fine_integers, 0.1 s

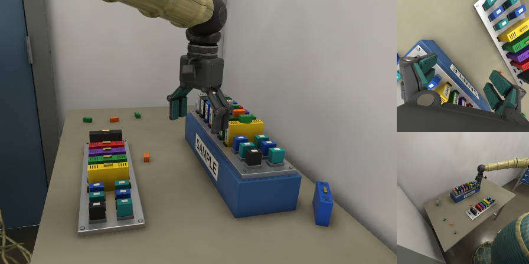R 726 -266 180, -1 0 -100, -61 79 1, 106. Base. Camera 542 -950 435, 24 90 -37, 97 -24 5
72569,-26648,17955,10096,-29645,-111,10560,0,0,0

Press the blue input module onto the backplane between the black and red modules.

76733,-29013,18014,7628,-30464,-85,10562,-2,7,-1
